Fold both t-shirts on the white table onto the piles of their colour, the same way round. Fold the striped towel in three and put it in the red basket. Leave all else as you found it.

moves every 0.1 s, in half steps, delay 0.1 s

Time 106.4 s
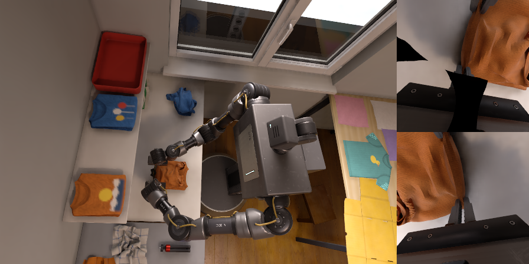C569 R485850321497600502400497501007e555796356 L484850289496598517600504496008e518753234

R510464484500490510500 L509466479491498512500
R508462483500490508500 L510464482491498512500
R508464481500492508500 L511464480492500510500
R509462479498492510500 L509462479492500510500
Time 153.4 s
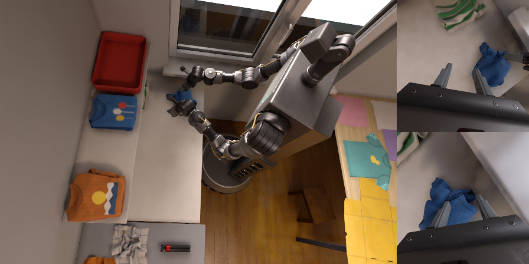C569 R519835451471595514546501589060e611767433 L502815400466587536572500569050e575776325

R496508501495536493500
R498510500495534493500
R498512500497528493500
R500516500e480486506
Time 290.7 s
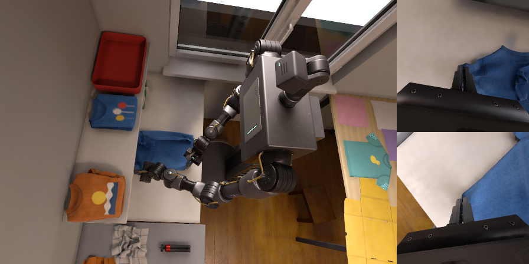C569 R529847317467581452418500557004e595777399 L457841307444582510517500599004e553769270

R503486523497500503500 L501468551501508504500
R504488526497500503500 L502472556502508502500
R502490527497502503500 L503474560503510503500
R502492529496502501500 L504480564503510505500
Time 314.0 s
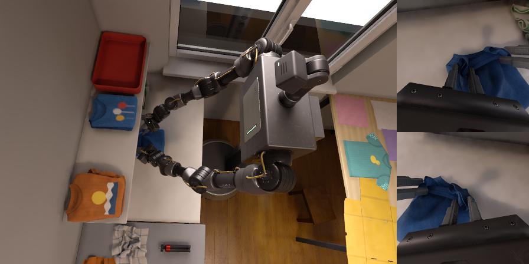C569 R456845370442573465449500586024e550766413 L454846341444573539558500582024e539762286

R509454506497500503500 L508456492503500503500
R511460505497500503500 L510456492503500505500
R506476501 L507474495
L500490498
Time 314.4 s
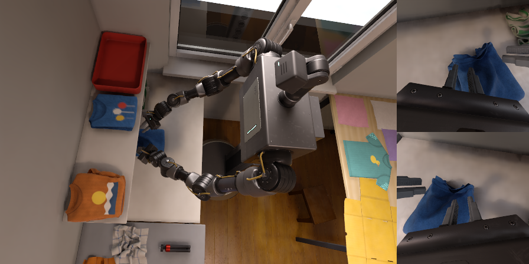C569 R458837371440571464449500586024e557768418 L456838340443571540558500582024e545765278

L498500502
hold
hold
hold
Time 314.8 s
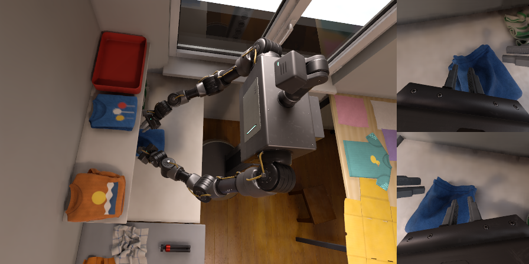C569 R457836372440571464449500586024e557769418 L456837340442571540557500582024e545765277

R502498498 L502498500
R502500498 L502498500
hold
hold
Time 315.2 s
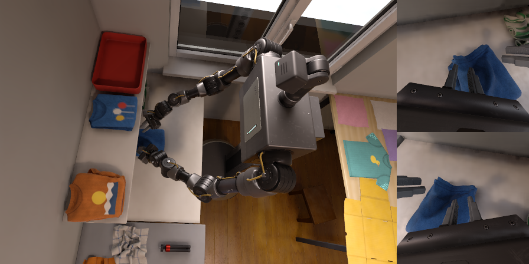C569 R458836371440571464449500586024e557769418 L456836340442571540558500582024e545766277

hold
R513496497504506493540 L513484480492502500518
R528494492507512485540 L525470461482504500500
R543494481508516483540 L537462437480504500500e525504426
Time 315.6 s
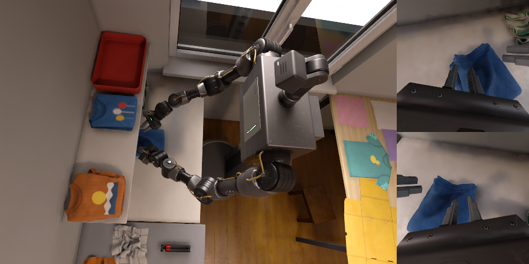C569 R459836371441574467451500587024e558769418 L458834337443573538558504581024e546766275

R551496475508516483540 L546462424480504500500
R554498471508514481540 L552466415478506499500
R552498471508514481540 L553472420478506499500
R545500473508516481527 L547476427480504500500
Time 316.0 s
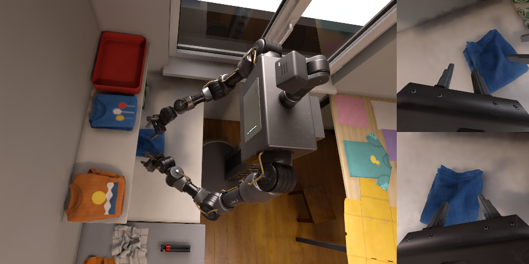C569 R470835366448583477461501592076e565772414 L468826321444578528561516577042e553767258

R541502474508516481500 L547482439478506499500
R528504478506516483500 L543488454478512497500
R521508480504518482500 L538492466479518495500
R515510481504518482500 L535494473479520493500
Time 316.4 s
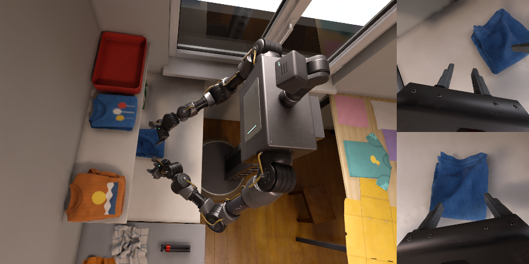C569 R478836361458590487473501596096e567773408 L478823309447582519566527570042e559765245

R514512483504518482500 L534496477479520493500
R514514485504518482500 L533496481481520494500
R514514485504518482500 L533498483481522494500
R511512486504518482500 L528498484479522493500
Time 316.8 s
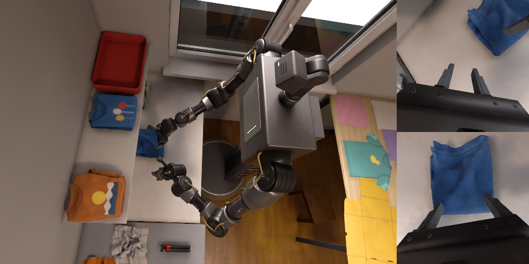C569 R481838357469595495487501599096e564771400 L485821304453587514577533554042e560763241

R511510488504518484500 L522498486481520494500
R506506493502512490500 L510500492489512495500
L503500497
L502500500498500500500
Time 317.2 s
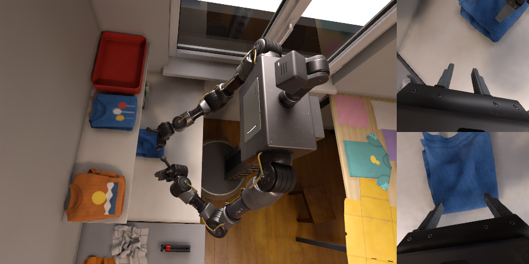C569 R483840355477597500497500600096e560769394 L489821302457590509584536541042e559763240

hold
hold
hold
hold
R498500502 L498500502
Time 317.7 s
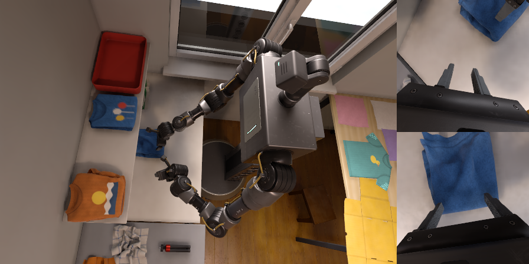C569 R483840355477597500497500600096e560769394 L489821302457590509584536540042e559763240

hold
L500502502
hold
R500500500
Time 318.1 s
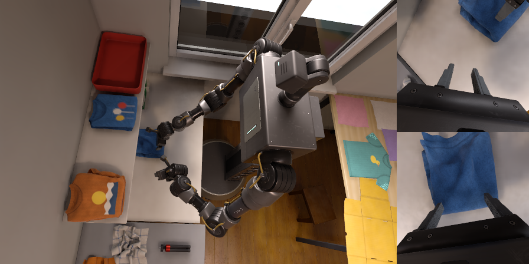C569 R482840355477597500497500600096e559769394 L489822302457590509584536540042e559763241

hold
R500508500
R500520500 L500498500
R500532502500502498500
R500538502498504498500e480492496
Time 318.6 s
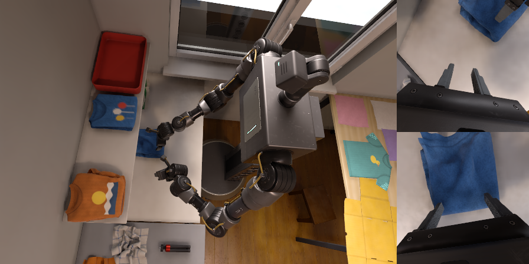C569 R482843355477597500497500600096e559768394 L489821302457590509584536540042e559763241

R498538500e477490501
R500534502500504498500e480490498
R505524503501496496500e486494497
R516512504500484492500
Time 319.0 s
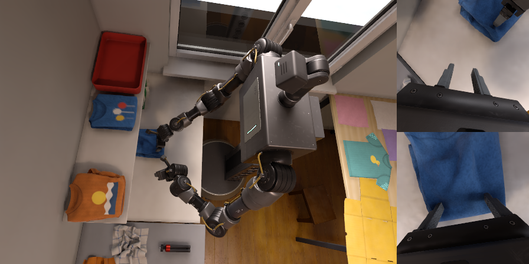C569 R482850355479598500500500600096e555766392 L488821302457590509584536540042e559763241

R521504505500476490500
R525502506501472488500
R525504508503472488500
R527504508503470488500
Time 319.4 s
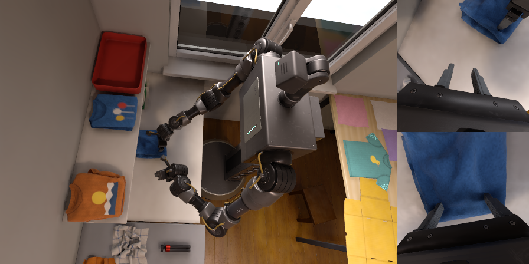C569 R486852356485599498485500599096e555766394 L489821302457590509584536541042e559763241

R525504506503470488500
R525504506505472489500
R525502508505472489500
R526502510505472489500
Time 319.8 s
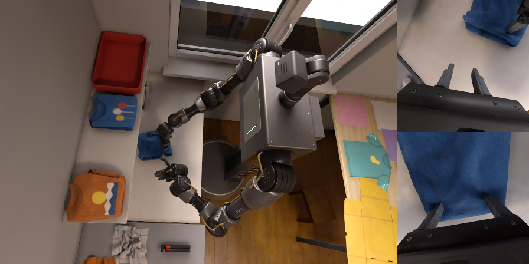C569 R490852357493600498464500593096e554767396 L489821302457590509584536541042e559763241

R521504509504470491500
R511504507503466495500
R505502505502472498500
R502502502500486498500
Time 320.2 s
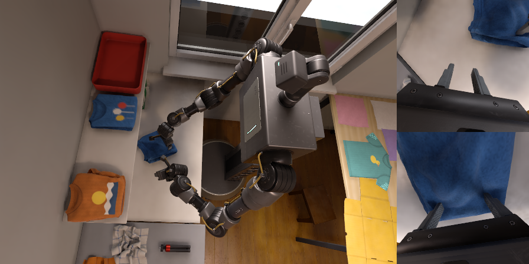C569 R494852358499600500444500583096e553766397 L489821302457590509584536541042e559763241

hold
R500502500500498500500
hold
hold
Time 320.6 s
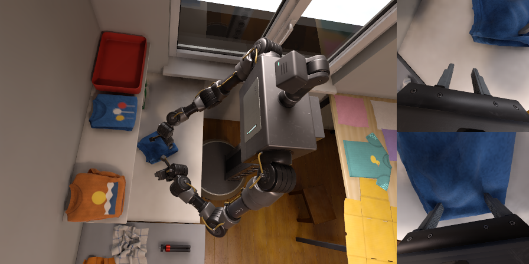C569 R494852358500600500439500579096e553766397 L489821302457590509584536541042e559763241

hold
hold
R502502502500484500500
R501502504500470500500
R501502504500464500500
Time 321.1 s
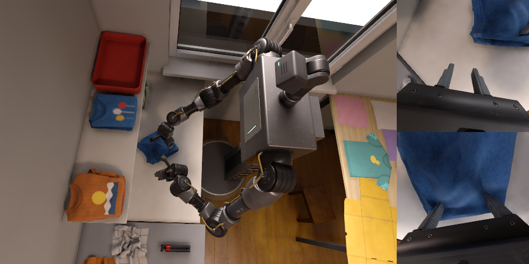C569 R494852359500600500434500575096e553766398 L489821302457590509584536541042e559763241

R501502504500462500500
R501504506500462500500
R501502506500462498500
R501502506500464498500
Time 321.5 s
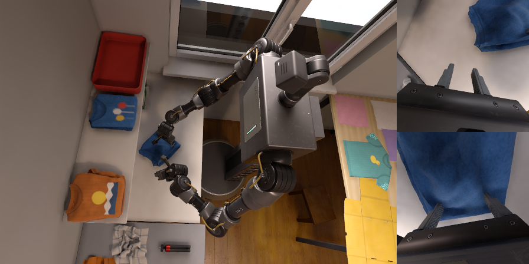C569 R495852360500600500416500554096e550765400 L489821302457590509584536541042e559763241

R501502504500464500500
R501502504500462500500
R499502504500462500500
R499502506500462500500
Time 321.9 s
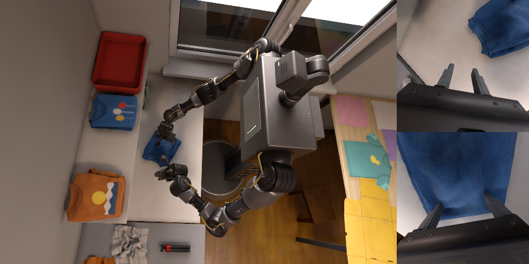C569 R495852360500600500405500530096e548764401 L489821302457590509584536541042e559763241

R501502506500462500500
R501502506500462500500
R501502504500462500500
R501502504500462500500
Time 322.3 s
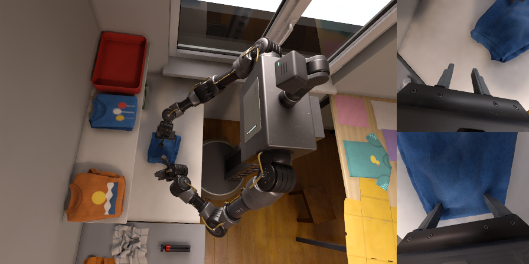C569 R494852361500600500400500503096e545762403 L489821302457590509584536541042e559763241

R501502504500462500500
R499502504500464500500
R501502504500464500500
R501502506500462500500
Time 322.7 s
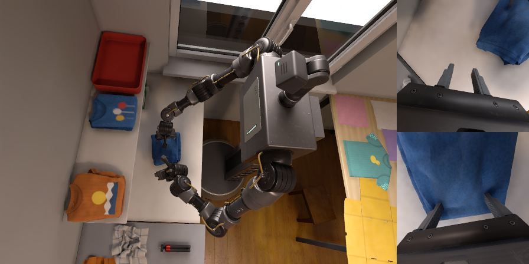C569 R494852362500600499403500477096e542760404 L489821302457590509584536541042e559763241

R501502506500462500500
R499502506500462500500
R501502504500462500500
R501502504500462500500
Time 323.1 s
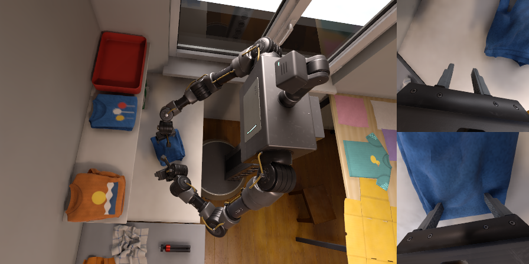C569 R494852363500600500412500452096e539759405 L489821302457590509584536541042e559763241

R501502504500462500500
R501502504500464500500
R499502504500464500500
R499502504500462500500
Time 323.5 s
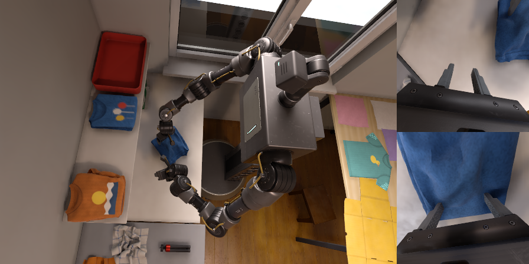C569 R495852364500600500428500430096e537757406 L489821302457590509584536541042e559763241

R501502504500462500500
R501502506500464500500
R499502506500464500500
R501502506500462500500
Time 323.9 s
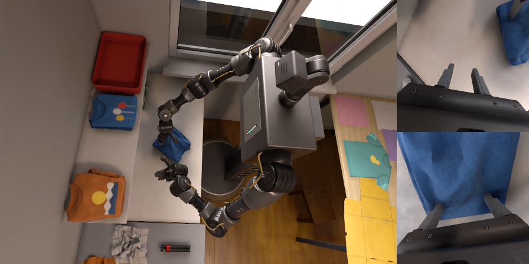C569 R495852365500600500449500414096e535755406 L489821302457590509584536541042e559763241

R501502504500462500500
R501502504500462500500
R499502504500462500500
R501502504500462500500
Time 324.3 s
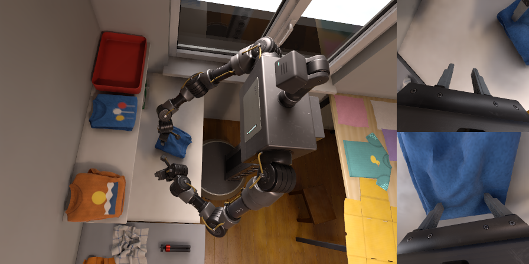C569 R495852366500600500475500403096e533753407 L489821302457590509584536541042e559763241

R501502504500466500500
R499502504500478500500
hold
hold
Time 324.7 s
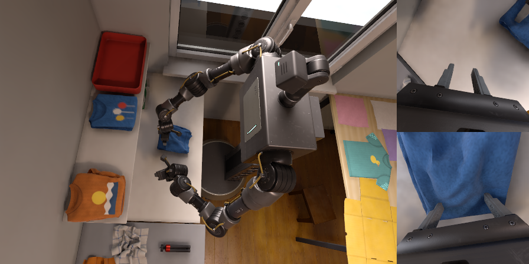C569 R494852366501600500494500400096e531752407 L489821302457590509584536541042e559763241

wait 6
R502502500500492502500
R503502503500486502500
R503504505500484500500
R503500505500484500500
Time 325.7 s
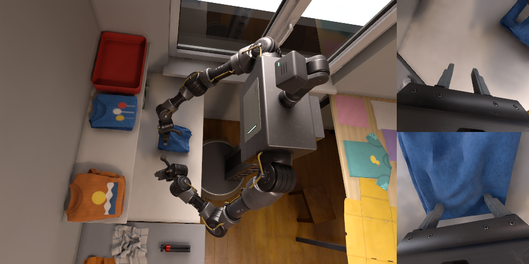C569 R495852367500600500499500400096e531752408 L489821302457590509584536541042e559763241

R503488503500488500500
R502474502
R502462502
R502456502
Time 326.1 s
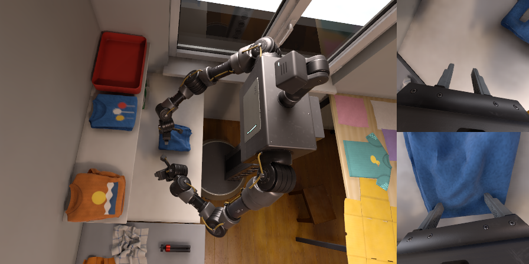C569 R495849367500600500507500400096e531751411 L489821302457590509584536541042e559763241

R502460502
R500468500
R500482500
hold
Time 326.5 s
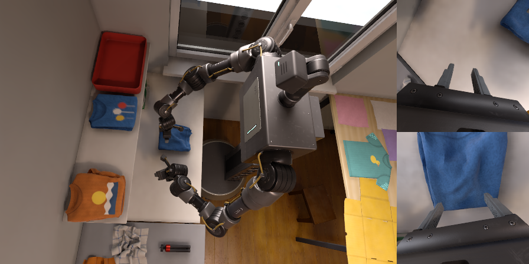C569 R496841368500600500507500400096e529750415 L489821302457590509584536540042e559763241

hold
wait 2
R502498500
hold
R502500500
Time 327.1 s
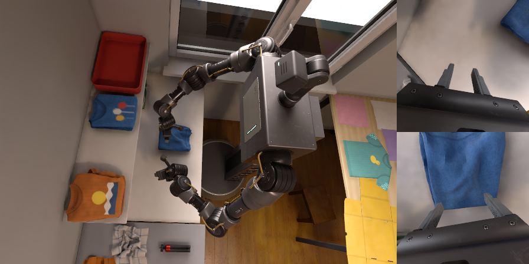C569 R496840368500600500507500400096e529750415 L489821302457590509584536541042e559763241

hold
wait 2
R499500506500516500460
R495498511500530500460
R494498517500536500460
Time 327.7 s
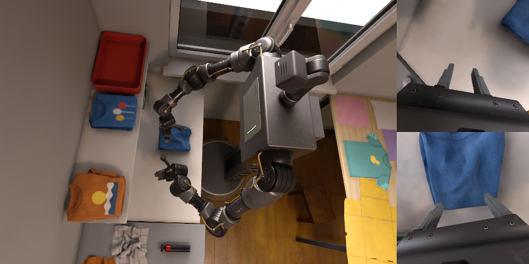C569 R496840368500600500502500400096e530750416 L489821302457590509584536541042e559763241

R494498519500536500460
R495498521500534500468
R493498521500534500500
R493498523500536500500
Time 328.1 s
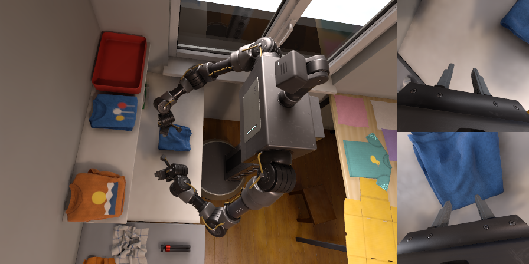C569 R494840372500600500476500403048e531751418 L489821302457590509584536540042e559763241

R493498523500536500500
R493496521500536500500
R496498520500534500500
R496500518502534500500
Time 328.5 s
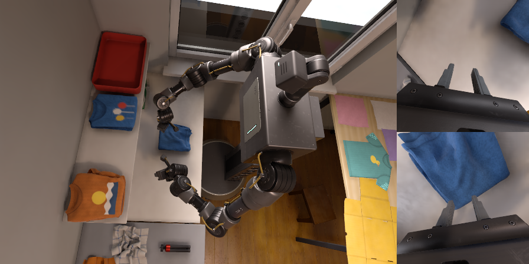C569 R493839377500600499451500413042e533752421 L489821302457590509584536541042e559763241

R495500515500536500500
R495498511498534500500
R498500510496534499500
R498502508494534501500
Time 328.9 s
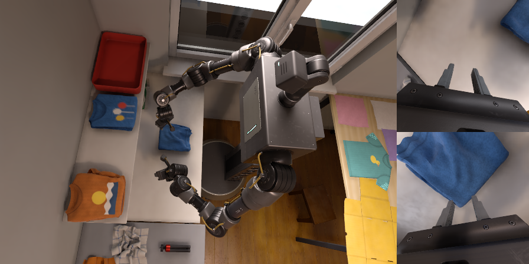C569 R492839380500600499430500428042e534753423 L489821302457590509584536541042e559763241

R498502508494532501500
R496502507494532501500
R497502505494532499500
R499502506494532499500
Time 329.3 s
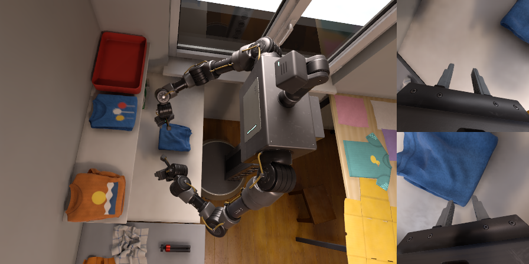C569 R491839382499600495415497448042e537755426 L489821302457590509584536540042e559763241

R497502505494532501500
R497502505494534501500
R499504506494534501500
R497504505494532501500
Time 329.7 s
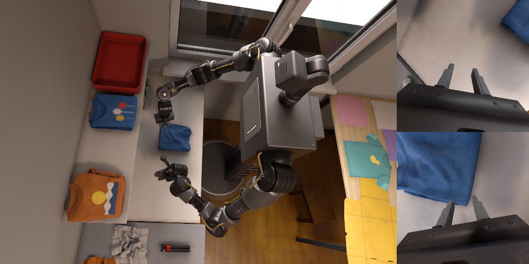C569 R491840383498600491405495471042e540757427 L489821302457590509584536541042e559763241

R497502503494532499500
R498502502494532499500
R498502502496530501500
R499500504498520502500
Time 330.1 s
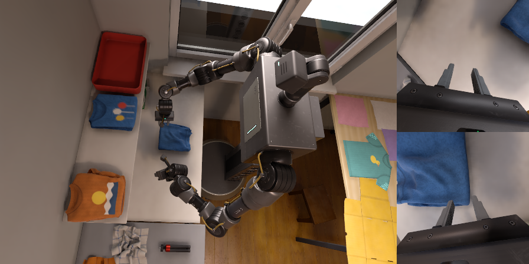C569 R490841384496599487400495495042e544759428 L489821302457590509584536540042e559763241

hold
hold
hold
R500500498e511510486
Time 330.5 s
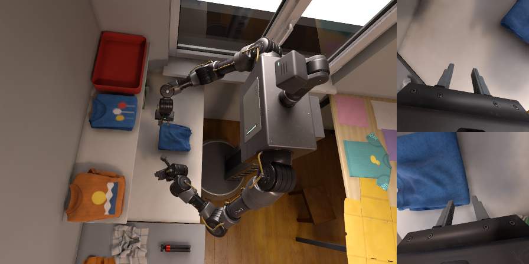C569 R490841384494599486400494504042e545760429 L489821302457590509584536540042e559763241

Re527522473
Re537530463
Re538530459
R500500500e538526457
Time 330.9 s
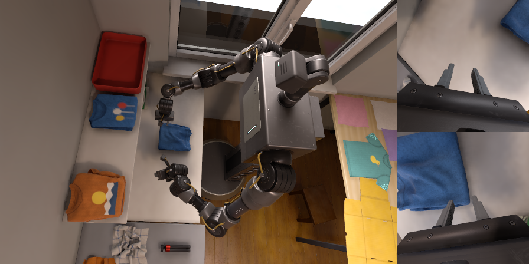C569 R490840384494599486400495504042e550764425 L489821302457590509584536540042e559763241

Re538524457
Re536522457
Re536518457
Re534514458
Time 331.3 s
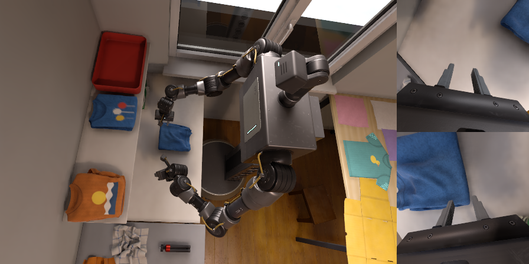C569 R490841384494599486400495504042e558769415 L488821302457590509584536540042e559763241

Re531512462
Re526510465
hold
R500500500
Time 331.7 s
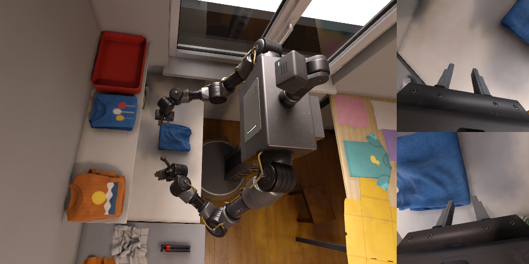C569 R490841384494599486400495504042e564772407 L489821302457590509584536540042e559763241

hold
R500500500500500500500
hold
L500500500
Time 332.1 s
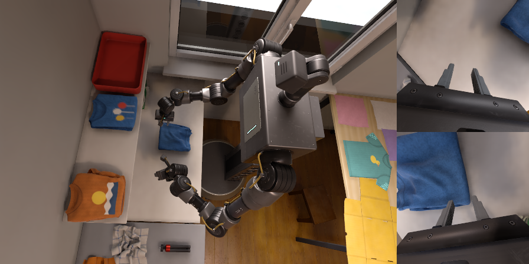C569 R490841384494599486400495504042e565772407 L489821302457590509584536540042e559763241

L495504505
L486512517498504498500e488508524
L476522536497510493500e485516550
L472532553496514491500e481520574
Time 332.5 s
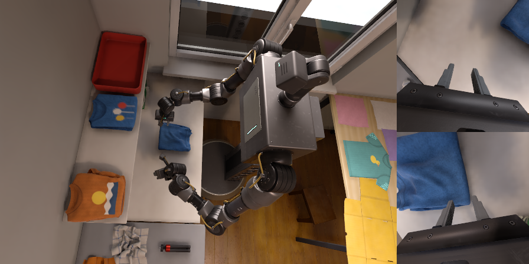C569 R490841384494599486400495504042e565772406 L486823304458591509585535539042e557763243

L472540572496518489500e477520591
L479542585497522485500e476518605
L490542600500526482500e476512618
L506542610502530480500e479504618
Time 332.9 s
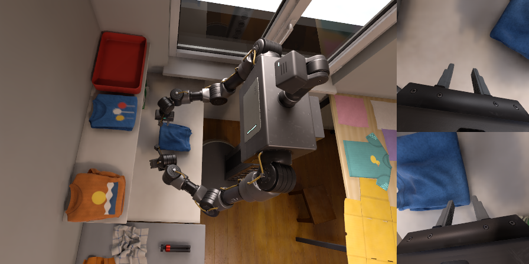C569 R490841384494599486400495504042e565772406 L481832320469594512593527525042e553767261

L519536615502530480500e485498611
L529526609504530482500e488494600
L534520596505526485500e492492580
L529512570507520489500e497490559
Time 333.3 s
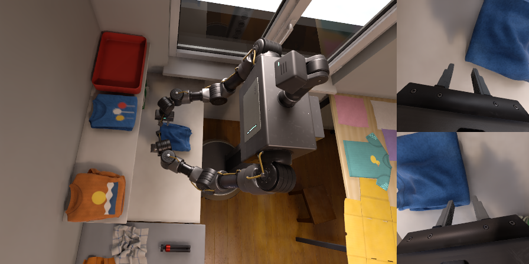C569 R490841384494599486400495504042e565772406 L486839344487597520599512503042e549767285

L518504539503512495500e499494533
hold
L502500502
hold
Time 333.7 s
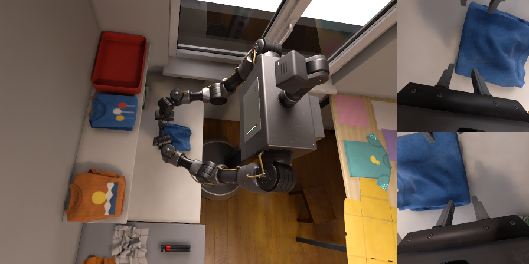C569 R490841384494599486400495504042e565772406 L489840351492597522600509496042e548766294

hold
R498514500 L498514500
R494530499 L496530501
R492540500 L495538503
